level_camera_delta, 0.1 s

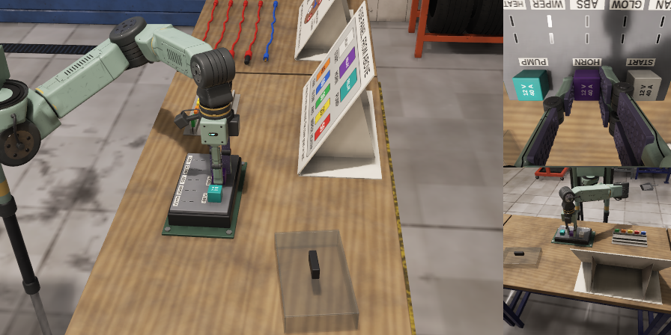R -84 805 1130, 0 100 0, 10 0 100, 27. Base. Camera 1757, -1 58 82, 100 2 0

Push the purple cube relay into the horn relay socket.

R500500500500500500492 B500500500
